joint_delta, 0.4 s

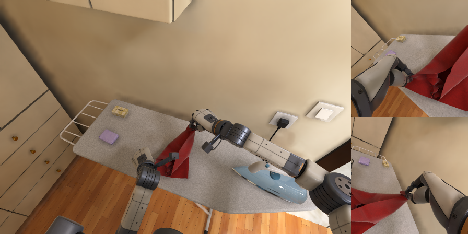R joints 78 -4 -88 71 52 -32 35, 489 255 1068, 17 37 -91, 53 75 40, 0, tips 11 41 124, 19 50 125, 7 45 63, -10 43 56, -22 42 51. L joints -25 26 26 135 9 -80 56, 334 375 958, 23 -7 -97, -59 -81 -8, 0, tips 9 -42 124, 18 -50 125, 6 -45 63, -10 -43 56, -22 -42 51. Torso joints 665. Camera 73 179 1664, 58 21 -79, 35 -94 1

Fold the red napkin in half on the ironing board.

R533547508564551447488500t505515494i500485494m500500500r500500500l501499501 L497610627507706504377500t507488496i501510496m500500501r500500500l501501500
